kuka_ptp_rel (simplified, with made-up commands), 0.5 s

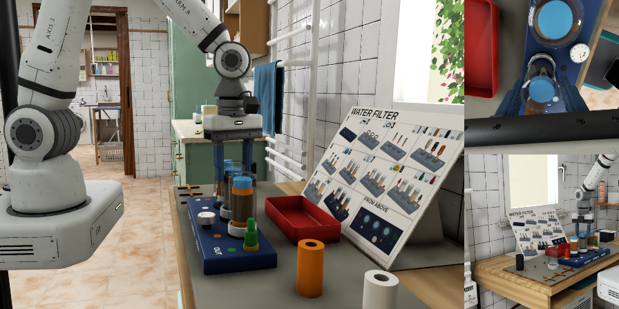R joints 7 12 125 0 43 -121, 455 -47 140, 0 0 -100, -91 -40 0, 51. Torso joints 455. Base. Camera 422 -761 309, 4 98 -18, 100 -4 0

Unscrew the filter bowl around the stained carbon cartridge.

PTP_REL {A1 0.00, A2 -0.03, A3 -0.06, A4 0.11, A5 0.14, A6 -30.40}
GRIP(65.7)
